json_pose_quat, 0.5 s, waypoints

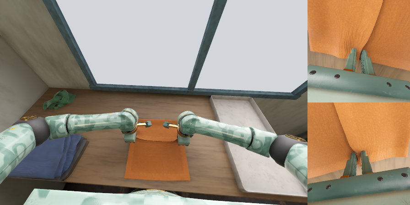R 387 -122 799, 9 0 -100, 100 -1 9, 13. L 388 124 799, 9 0 -100, -100 1 -9, 13. Base. Head 3 50. Camera 131 4 1402, 64 3 -76, 5 -100 0
{"right": {"position": [0.387, -0.122, 0.799], "rotation": [0.031, 0.710, 0.703, 0.035], "gripper": 0.013}, "left": {"position": [0.388, 0.124, 0.799], "rotation": [0.033, -0.703, 0.710, -0.033], "gripper": 0.013}, "base": [0.000, 0.000, 0.000], "head": [0.051, 0.871]}

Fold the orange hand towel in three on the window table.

{"right": {"position": [0.391, -0.122, 0.798], "rotation": [0.043, 0.709, 0.702, 0.043], "gripper": 0.004}, "left": {"position": [0.392, 0.124, 0.798], "rotation": [0.042, -0.703, 0.709, -0.041], "gripper": 0.008}}
